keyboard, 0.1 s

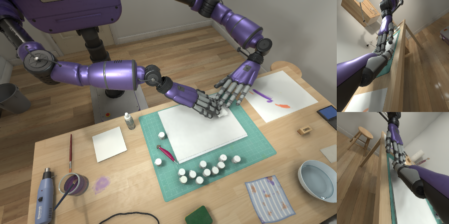R 122 788 507, 15 98 -16, 99 -16 -5, 52, tips 97 182 130, 47 251 170, 8 268 179, -31 254 171, -69 210 155. L 425 807 650, -8 97 -24, 69 23 69, 53, tips 98 -182 130, 47 -252 169, 7 -270 177, -31 -254 170, -69 -214 149. Camera 1507, 1 84 53, 100 -1 0

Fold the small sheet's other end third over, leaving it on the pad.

R> a5 r6 w5 x1 index -1 1 -2 middle 0 1 -1 L> x1
